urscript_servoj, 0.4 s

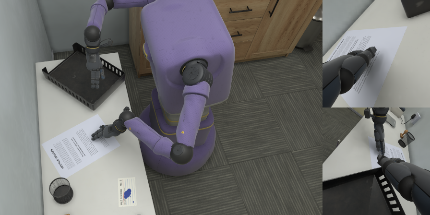R joints 85 25 -75 103 77 -73 1, 484 -23 869, -5 -15 -99, 27 95 -16, 26, tips 51 88 63, 26 130 85, 7 130 85. L joints 63 64 -77 121 41 -63 58, 464 268 736, -17 1 -99, -98 14 17, 28, tips 53 -87 64, 26 -131 84, 7 -131 84. Torso joints 237. Camera 527 998 2125, -20 -51 -84, -97 24 8
servoj([1.4790, 0.4373, -1.3057, 1.8022, 1.3490, -1.2775, 0.0164]) # right
rq_move(174) # right
set_thumb([0.051, 0.088, 0.063]) # right
set_index([0.026, 0.130, 0.085]) # right
set_middle([0.007, 0.130, 0.085]) # right
servoj([1.0938, 1.1098, -1.3516, 2.1203, 0.7150, -1.0994, 1.0174]) # left
rq_move(169) # left
set_thumb([0.053, -0.087, 0.064]) # left
set_index([0.026, -0.131, 0.084]) # left
set_middle([0.007, -0.131, 0.084]) # left
set_torso([0.237])

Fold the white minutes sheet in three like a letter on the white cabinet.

servoj([1.4953, 0.2849, -1.3376, 1.6835, 1.3395, -1.3019, -0.0121]) # right
set_thumb([0.052, 0.088, 0.064]) # right
set_index([0.026, 0.129, 0.085]) # right
set_middle([0.007, 0.129, 0.085]) # right
servoj([1.0495, 1.2514, -1.3825, 2.1726, 0.7460, -0.9310, 0.8317]) # left
rq_move(171) # left
set_thumb([0.052, -0.087, 0.064]) # left
set_index([0.026, -0.129, 0.085]) # left
set_middle([0.007, -0.131, 0.083]) # left
